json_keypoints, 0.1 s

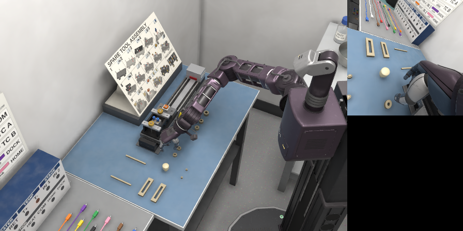R 523 -179 924, 1 1 -100, 98 18 1, 25, tips 12 13 104, 12 65 106, 6 36 62, -8 34 55, -18 33 50. Base. Camera 531 916 2391, -2 -66 -75, -100 5 -2
{"arm": {"points": [521.2, -179.4, 1043.9, 500.4, -182.6, 923.7, 544.9, -174.6, 924.3], "thumb": [12.4, 12.9, 104.4], "index": [12.4, 65.3, 105.5], "middle": [5.6, 36.2, 62.2], "ring": [-8.0, 33.8, 55.0], "little": [-17.6, 32.7, 49.8]}, "base": [0.0, 0.0, 0.000]}

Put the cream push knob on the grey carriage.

{"arm": {"points": [531.4, -142.5, 1031.9, 511.2, -143.6, 911.5, 556.6, -141.0, 912.4], "thumb": [12.4, 12.5, 104.0], "index": [12.8, 65.9, 105.0], "middle": [5.6, 36.3, 61.8], "ring": [-8.0, 33.8, 55.1], "little": [-17.4, 32.7, 49.8]}, "base": [0.1, 0.0, 0.000]}
